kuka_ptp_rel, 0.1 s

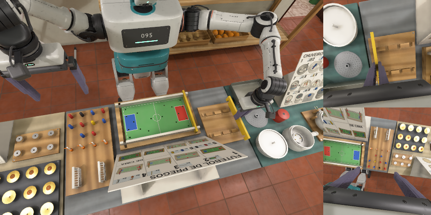R joints -21 137 46 85 -46 105 -151, 404 -314 292, 0 0 -100, 0 -100 0, 128. L joints 117 56 -120 84 105 -84 23, 507 386 34, 0 0 -100, 0 -100 0, 9. Torso joints 257. Base. Camera 732 -116 747, -43 18 -89, 23 97 8

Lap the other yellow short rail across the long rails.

R: PTP_REL {A1 0.01, A2 -0.06, A3 -0.02, A4 0.06, A5 -0.02, A6 -0.02, A7 0.00}
L: PTP_REL {A1 2.37, A2 -0.29, A3 -0.86, A4 0.51, A5 1.15, A6 -1.16, A7 0.44}
L: GRIP(0.1)
